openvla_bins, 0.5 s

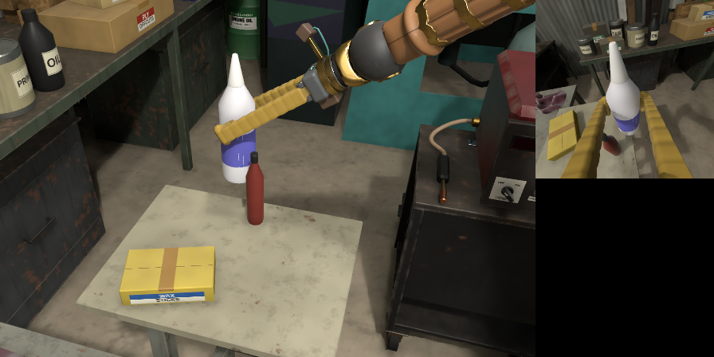R -64 -114 960, -77 29 57, 35 -55 76, 74. Camera 675, 0 -81 -59

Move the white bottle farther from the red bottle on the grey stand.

198 127 128 129 132 131 103
